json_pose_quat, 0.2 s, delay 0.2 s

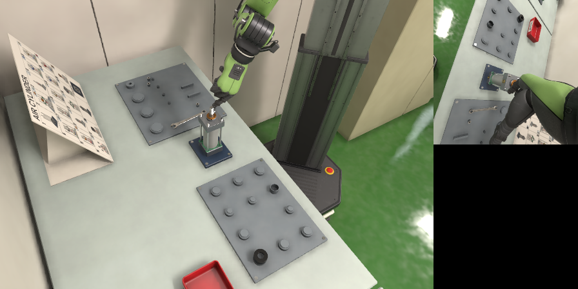R 352 -345 197, -39 -56 -73, 86 6 -51, 70, tips 15 -12 123, 14 103 125, 6 44 74, -10 40 66. Base. Camera 1123 -170 881, -62 -14 -77, -26 97 3
{"arm": {"position": [0.352, -0.345, 0.197], "rotation": [0.022, 0.580, 0.726, -0.368], "gripper": 0.070, "thumb": [0.015, -0.012, 0.123], "index": [0.014, 0.103, 0.125], "middle": [0.006, 0.044, 0.074], "ring": [-0.010, 0.040, 0.066]}, "base": [0.000, 0.000, 0.000]}

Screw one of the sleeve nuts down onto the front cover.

{"arm": {"position": [0.350, -0.337, 0.191], "rotation": [0.002, 0.660, 0.675, -0.330], "gripper": 0.072, "thumb": [0.015, -0.012, 0.124], "index": [0.016, 0.108, 0.123]}}
